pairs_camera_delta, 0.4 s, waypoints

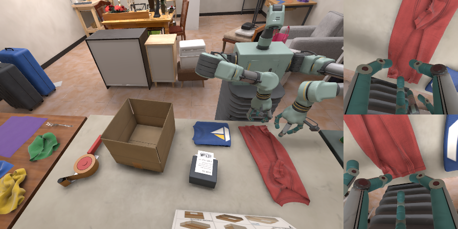R 472 19 840, 21 71 68, -59 -46 66, 43, tips 0 -29 146, 25 15 147, -25 15 146. L 547 81 753, 3 72 70, -66 53 -53, 42, tips 0 29 147, 25 -14 146, -25 -15 146. Base. Camera 1561, -7 -70 -71

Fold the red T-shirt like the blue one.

R: position x=-24 y=-1 z=-8 rotation rx=+3.5 ry=+6.8 rz=+9.7 grip=+1 thumb thumb_x=+0 thumb_y=+0 thumb_z=+0 index index_x=+0 index_y=+0 index_z=+0 middle middle_x=+0 middle_y=+0 middle_z=+0 | L: position x=+43 y=-58 z=+53 rotation rx=+1.9 ry=-7.1 rz=-2.6 grip=+1 thumb thumb_x=+0 thumb_y=+0 thumb_z=+0 index index_x=+0 index_y=+0 index_z=+0 middle middle_x=+0 middle_y=+0 middle_z=+0 | base forward=+0 left=+0 turn_left=+0.0
